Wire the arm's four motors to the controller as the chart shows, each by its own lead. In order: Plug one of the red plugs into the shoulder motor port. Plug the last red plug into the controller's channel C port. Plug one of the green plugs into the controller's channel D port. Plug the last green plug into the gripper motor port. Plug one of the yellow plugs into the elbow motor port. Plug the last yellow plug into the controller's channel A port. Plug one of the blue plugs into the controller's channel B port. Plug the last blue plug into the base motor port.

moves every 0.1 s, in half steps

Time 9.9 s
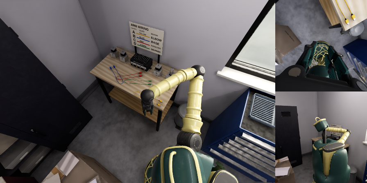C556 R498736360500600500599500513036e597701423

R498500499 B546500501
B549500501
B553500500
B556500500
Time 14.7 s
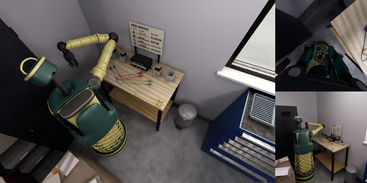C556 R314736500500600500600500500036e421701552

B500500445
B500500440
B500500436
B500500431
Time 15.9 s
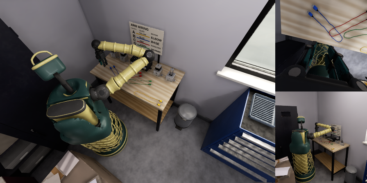C556 R395736498500600500579500438036e510702472

B500500417
B500500418
B500500419
B500500422
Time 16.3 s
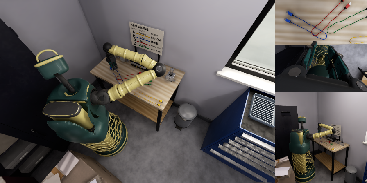C556 R422736483500600500561500421036e527702429

B500500424
B500500427
B500500431
B500500436
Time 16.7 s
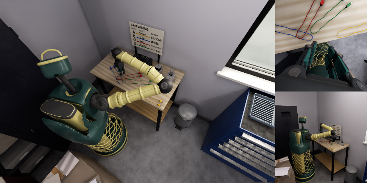C556 R443736464500600500542500409036e533702389

B500500439
B500500445
B500500451
B500500456
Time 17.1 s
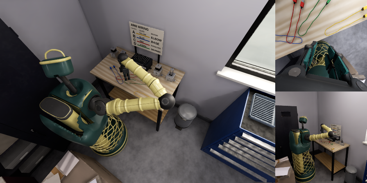C556 R455736447500600500525500403036e532702357

B500500462
R498498503 B500500469
B500500476
R498500503 B500500481
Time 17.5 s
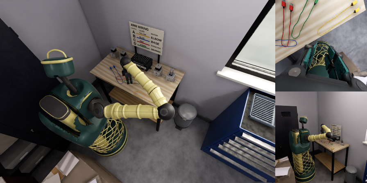C556 R461736437500600500516500401036e528701340

B500500488
hold
hold
hold
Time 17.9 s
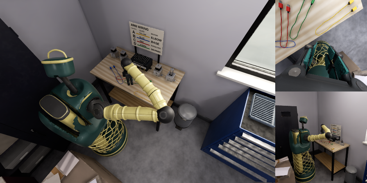C556 R462736434500600500514500401036e527701336

hold
hold
R502506516
R506514535
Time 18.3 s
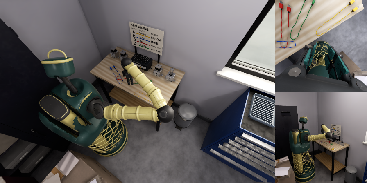C556 R463737437500600500514500401036e527701337

R511524560
R513532581
R519538601
R522544611
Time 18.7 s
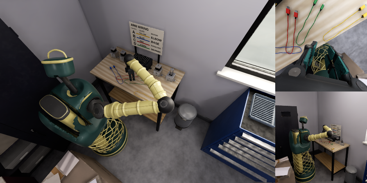C556 R466744456500600499514499401036e529697351

R523542614503498499500e505496594
R521540613e503500593
R525540615e499502595
R528544617
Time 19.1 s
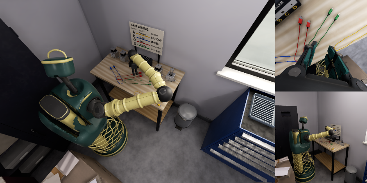C556 R472753481499600499515499401036e529697373

R526548616501498498500
R523550616
R520556611
R516566602e490528584
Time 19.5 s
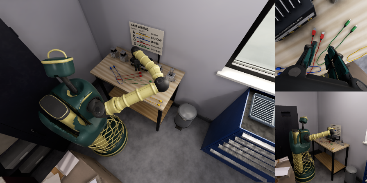C556 R477765505500600498516498401036e527698394

R514574579e495536566
R511574553
R505560525
R501542506
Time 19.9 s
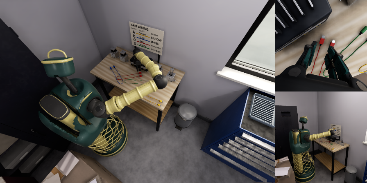C556 R479780515500600499515499401036e526705406

R499522497503498499500
hold
hold
hold
hold
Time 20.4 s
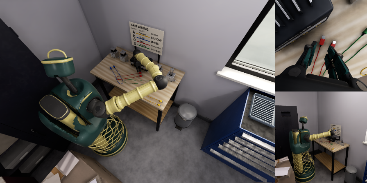C556 R479782515500600500516500401036e526706406

R500516500500504500500
R500534500500506500500
R497546501500506500500
R497548501
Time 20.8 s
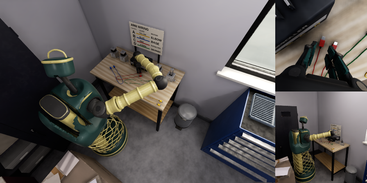C556 R479788515500600500513500401036e526709407

R498542499
R500534500
R499522502
R499512502
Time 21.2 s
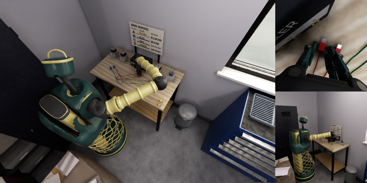C556 R479796515500600500513500401036e527712408

hold
R498502499
R498500499500500500464
hold
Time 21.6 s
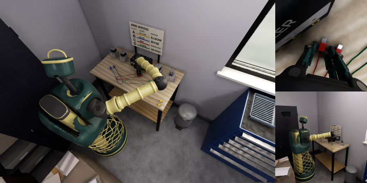C556 R479796515500600500513500401035e527712408

hold
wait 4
R500500500
hold
hold
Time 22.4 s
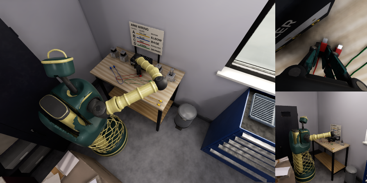C556 R479796515500600500513500401017e527712408

R499484497
R497466498
R491442503e497482498
R480428508500498500500
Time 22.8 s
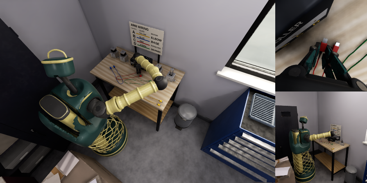C556 R478789515500600500513500401017e526710407

R453430517500488500500
R426440525500478500500
R412458531498468499500
R408470537500462500500
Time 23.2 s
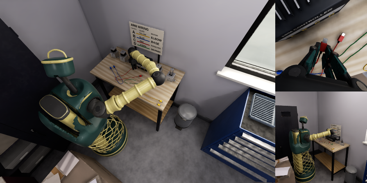C556 R464776520500600500528500404017e521703415

R409486540499462502500
R406496543499460502500e462504575
R407502546500460500500
R409506547502460501500
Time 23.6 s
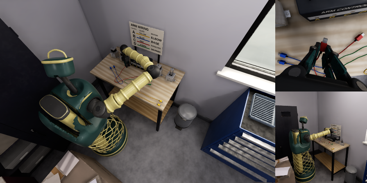C556 R444775529500600499555499417017e512702432

R410514553502460501500
R411526558502460501500
R414530561502464501500
R418528558502468501500
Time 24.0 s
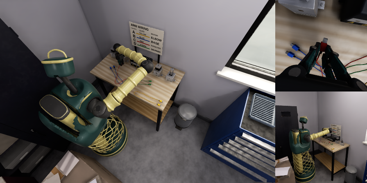C556 R424779541500600499577499437017e500705450

R437528559503478499500
R460528560503490499500
R488522547
R509514530
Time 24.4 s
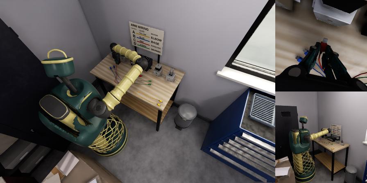C556 R415785553500600499584499445017e490710462

R512506515
hold
R500500500
hold
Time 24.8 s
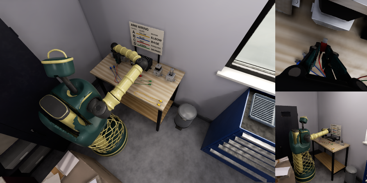C556 R416786555500600500584500445017e490710462

hold
R503500499
hold
R503500499
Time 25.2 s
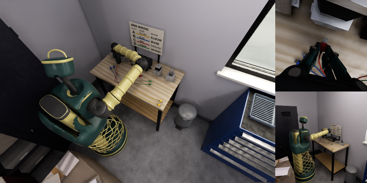C556 R416786555500600500584500445017e490710462

hold
hold
hold
R502498511
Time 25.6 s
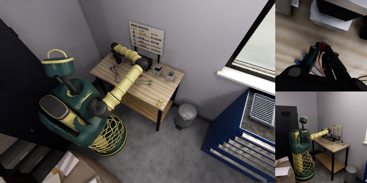C556 R417786555500600500584500445017e490710462

R503496521
R506498523
R507498522
R509498518
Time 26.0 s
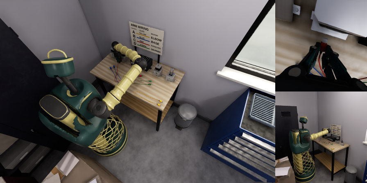C556 R418786560500600500584500445017e488711464

R510500514
R508500513
R508498513
R509498516
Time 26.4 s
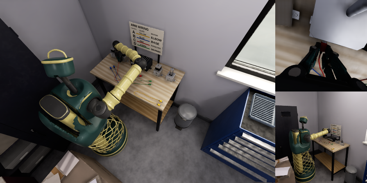C556 R420786563500600500584500445017e487712465

R509498518
R509496518
R511496517
R507496512
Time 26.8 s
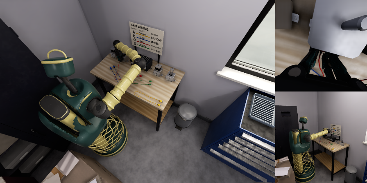C556 R421786565499600498584500445017e486713466

hold
hold
R503498507
R501498503504500498515
hold
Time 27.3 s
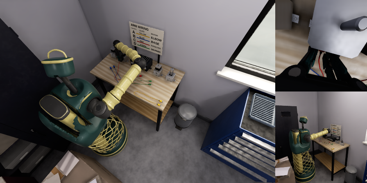C556 R422785565500600499584500445030e486712465

hold
hold
R499496497500500500504
R499484497
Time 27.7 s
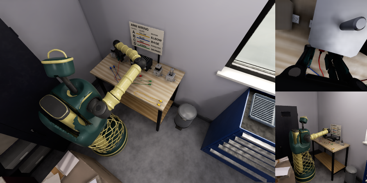C556 R422785565500600500584500445036e486712465

R500466493
R508444481
R520432466500504500500e527468467
R542438444500514500500e548470446
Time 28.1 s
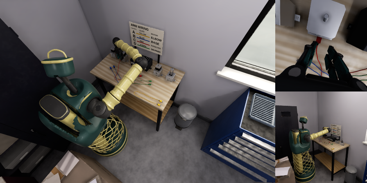C556 R425773559500600500582500443036e490706461

R560454425500524500500
R569466414499530502500
R570478410499534502500
R571490411497538501500
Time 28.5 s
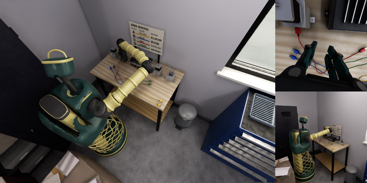C556 R439766541500600501567501425036e504700443

R575500413497538501500
R580504416497538501500
R586506418498538499500
R588506422498538499500
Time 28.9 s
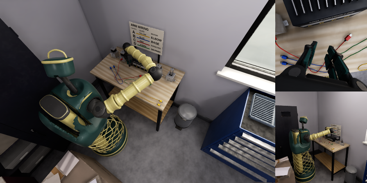C556 R457767523500600501543501410036e517699422

R585508422497538501500e548510400
R584516421497536501500e543518403
R580528423498532499500e538522407
R560544442498524499500
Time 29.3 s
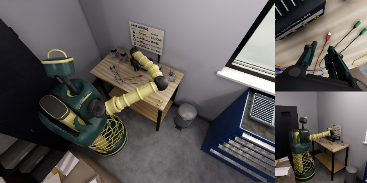C556 R475771506500600501519501402036e526702400

R543558461498514499500
R522556481
R509540494500502500500
R500520500
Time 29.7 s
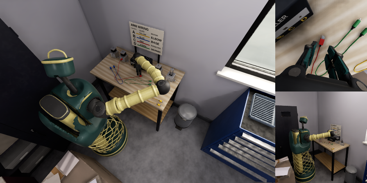C556 R479782502500600500514500401036e529707394

hold
hold
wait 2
R497500501
hold
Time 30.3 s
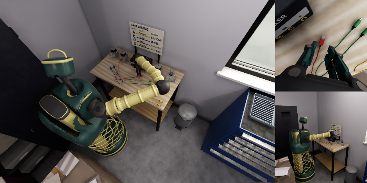C556 R479782503500600500514500401036e529707394

R497498501
R497498501
hold
hold
R499516502500502500500
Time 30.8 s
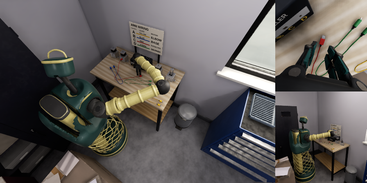C556 R479782503500600500514500401036e529707395

R498532503500504500500
R498542503500504500500
R498544503
R499540502500502500500
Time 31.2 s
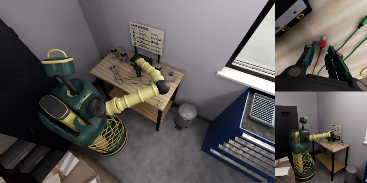C556 R479790503500600500512500401036e529710397

R500532500
R500522500
R498512499
hold
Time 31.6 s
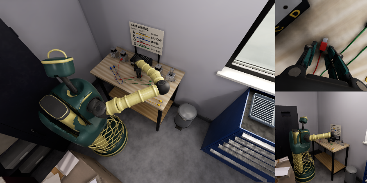C556 R479796503500600500511500401036e530712398

R500500500
R500500500500500500464
hold
hold
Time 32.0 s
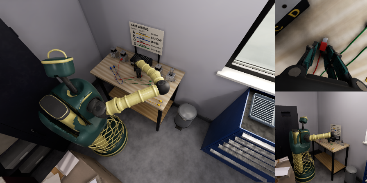C556 R479796503500600500511500401020e530712397

hold
R499498502
hold
hold
hold
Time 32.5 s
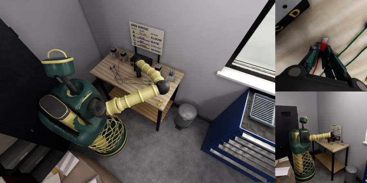C556 R479796503500600500511500401017e530712398

R500486500
R500470500500498500500
R499456502500488500500e498488496
R497452505498474499500e498490499
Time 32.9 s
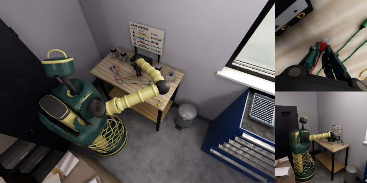C556 R479789504500600500518500402017e530710397

R493454507498460499500
R487460508500448500500
R481470511500444500500
R474482517500442500500
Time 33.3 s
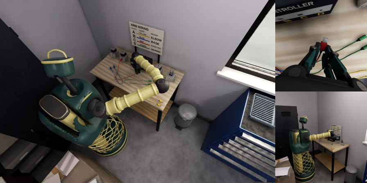C556 R476781506500600500554500416017e529708398

R474498521500444500500
R477508523500446500500
R485514533500456500500
R494516542500468500500
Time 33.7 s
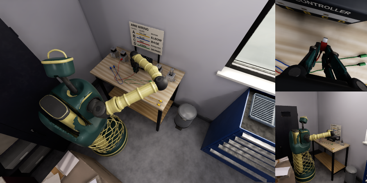C556 R471783512500600500581500441017e527709405

R507518540500482500500
R515512532
R511506517e500510507
Re502510501
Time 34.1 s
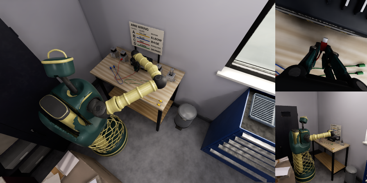C556 R474785518500600500584500445017e525711410

R500500500
hold
hold
hold
R503500509
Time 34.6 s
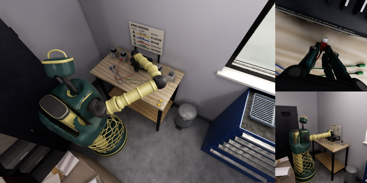C556 R474785518500600500584500445017e526711410

R509498518
R513498521
R512498518
R509498516
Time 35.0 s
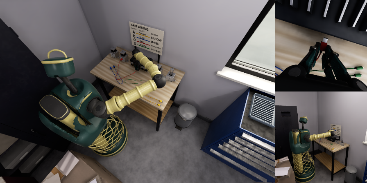C556 R476785522500600500584500445017e525712413

R506500513
R506500513
R508500513
R512500515
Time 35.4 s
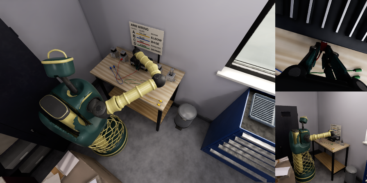C556 R478785524500600499584500445017e524712415

R513498516
R512498518
R512498518
hold
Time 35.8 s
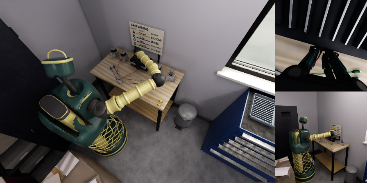C556 R479785526499600498584500445017e523712416

hold
R504498505
R500498500504502498515
hold
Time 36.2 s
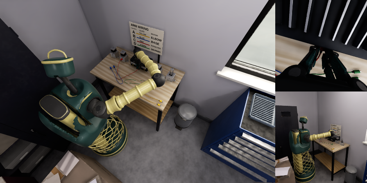C556 R479785526500600499584500445017e523712416

R500498500503500499500
hold
R498496499
R498486496
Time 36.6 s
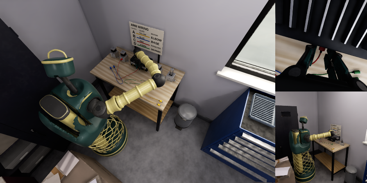C556 R479785526500600500584500445032e524712415

R497470493
R504450483500504500500
R514438468498510499500
R528446451498524499500
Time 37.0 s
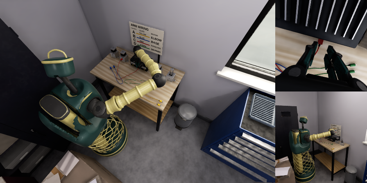C556 R481775522500600500582500442032e524707411

R537464441500540500500
R542478437499550502500e522496428
R544488438499554502500e519502431
R541494438500554500500
